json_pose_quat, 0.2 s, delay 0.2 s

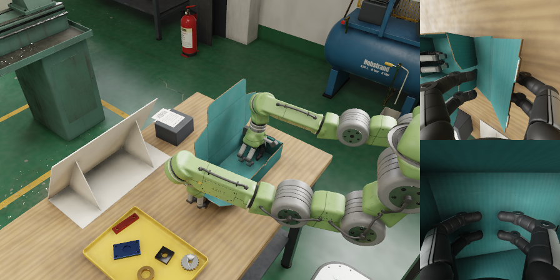R 583 0 4, 0 16 -99, -3 99 16, 24, tips 19 -20 131, 18 20 131, -18 20 130, -18 -20 131. L 573 257 70, 2 -50 -86, -2 86 -50, 44, tips 19 30 131, 18 -30 130, -18 -30 130, -18 30 130. Base. Camera 74 871 1018, 47 -57 -67, -77 -63 0
{"right": {"position": [0.583, 0.000, 0.004], "rotation": [0.003, -0.015, 0.997, 0.082], "gripper": 0.024, "thumb": [0.019, -0.020, 0.131], "index": [0.018, 0.020, 0.131], "middle": [-0.018, 0.020, 0.130], "ring": [-0.018, -0.020, 0.131]}, "left": {"position": [0.573, 0.257, 0.070], "rotation": [0.005, -0.014, 0.965, -0.261], "gripper": 0.044, "thumb": [0.019, 0.030, 0.131], "index": [0.018, -0.030, 0.130], "middle": [-0.018, -0.030, 0.130], "ring": [-0.018, 0.030, 0.130]}, "base": [0.000, 0.000, 0.000]}

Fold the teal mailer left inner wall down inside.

{"right": {"position": [0.581, 0.000, -0.002], "rotation": [-0.001, -0.013, 0.996, 0.087], "gripper": 0.027, "thumb": [0.018, -0.023, 0.133], "index": [0.018, 0.020, 0.130], "ring": [-0.018, -0.025, 0.134]}, "left": {"position": [0.577, 0.190, 0.133], "rotation": [0.004, -0.009, 0.969, -0.246], "gripper": 0.043, "thumb": [0.019, 0.028, 0.130], "index": [0.018, -0.030, 0.131], "middle": [-0.018, -0.030, 0.131], "ring": [-0.018, 0.029, 0.131]}}
